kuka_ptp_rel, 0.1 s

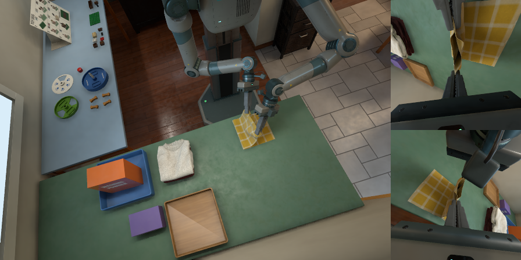R joints 0 3 -59 115 -48 -96 18, 437 -17 128, 72 -25 -64, 24 -79 57, 2. L joints 53 29 -91 109 25 -57 -72, 574 -7 131, 46 -40 -79, -14 85 -51, 2. Torso joints 894. Base. Camera 949 -268 1244, -40 -5 -91, 24 96 -16

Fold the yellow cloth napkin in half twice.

R: PTP_REL {A1 0.29, A2 -0.44, A3 -0.58, A4 -1.35, A5 -0.37, A6 -0.08, A7 -0.62}
R: GRIP(0.0)
L: PTP_REL {A1 -0.94, A2 0.72, A3 0.45, A4 -0.27, A5 -0.51, A6 1.58, A7 0.56}
L: GRIP(3.0)
